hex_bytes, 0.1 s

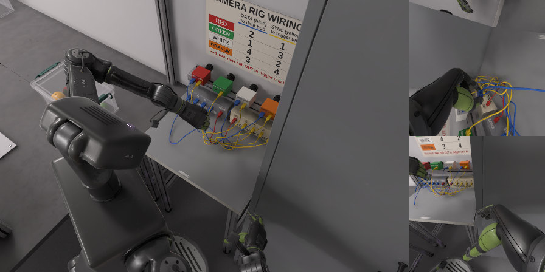R 100 949 313, -44 78 44, 71 0 70, 96, tips 15 -12 123, 21 106 124, 4 106 125, -13 107 122, -28 104 102. L -11 922 725, 43 79 44, -72 0 69, 3, tips 14 -34 124, 19 -60 125, 7 -44 67, -9 -40 59, -21 -40 54. Base. Camera 1085, -1 81 58, 100 1 0

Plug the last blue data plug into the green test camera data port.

80080080080080080000080080080080080080080080080080080080080080080071D8BC81E7EA8007DEFFF800800800800800800800800800800800800800800800800800800
